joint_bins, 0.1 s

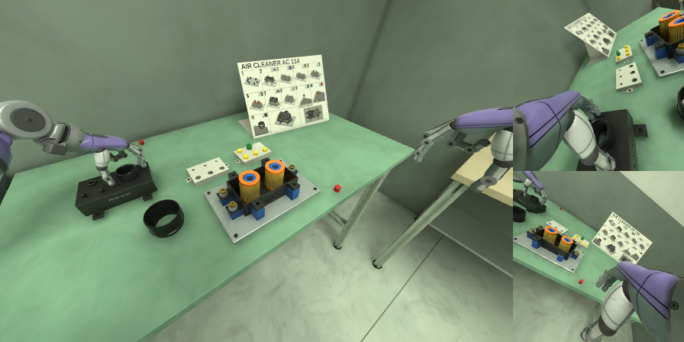R joints 113 91 -62 117 99 -71 1, 439 -348 1052, 0 0 -100, 90 44 0, 75, tips 15 2 124, 24 92 125, 6 91 125, -10 40 66. L joints 96 68 -62 84 91 -59 -17, 578 373 921, -1 0 -100, -88 47 1, 76, tips 15 -1 124, 24 -92 125, 6 -92 126, -10 -40 66. Torso joints 381. Base. Head 0 41. Camera 186 0 1268, 75 0 -66, 0 -100 0

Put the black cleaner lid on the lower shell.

128 128 128 128 128 128 128 198 128 128 128 128 128 128 128 128 128 128 128 128 128 128 128 128 128 128 128 186 128 124 128 128 131 128 128 132 128 128 128 128 128 128 128 128 128 128
